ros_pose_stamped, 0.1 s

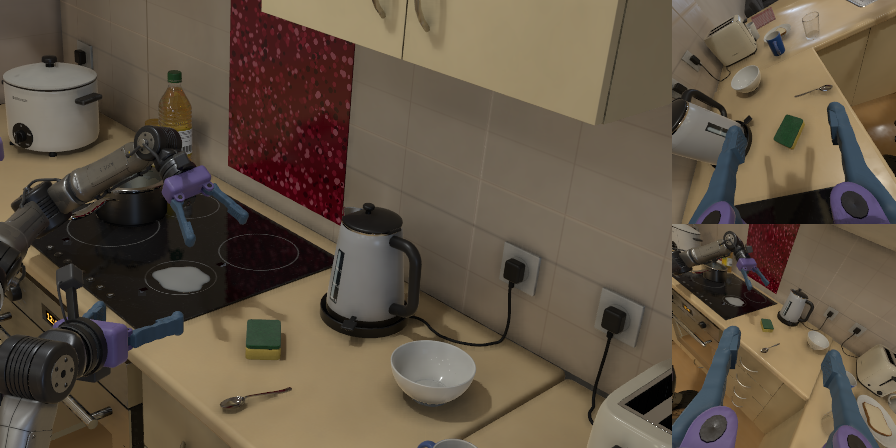R 404 -102 335, 30 93 -23, 95 -28 12, 100. L 423 409 227, 64 -58 -51, -72 -67 -14, 100. Camera 678 -1149 990, -2 90 -43, 100 5 6
right_pose: {position: {x: 0.4036, y: -0.1015, z: 0.3353}, orientation: {x: -0.603, y: -0.500, z: -0.524, w: 0.336}}
right_gripper: {position: 0.1000}
left_pose: {position: {x: 0.4229, y: 0.4090, z: 0.2272}, orientation: {x: 0.782, y: -0.378, z: 0.476, w: 0.142}}
left_gripper: {position: 0.1000}

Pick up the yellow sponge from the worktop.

right_pose: {position: {x: 0.4037, y: -0.1016, z: 0.3353}, orientation: {x: -0.602, y: -0.500, z: -0.524, w: 0.336}}
left_pose: {position: {x: 0.4551, y: 0.4063, z: 0.1983}, orientation: {x: 0.787, y: -0.426, z: 0.420, w: 0.151}}
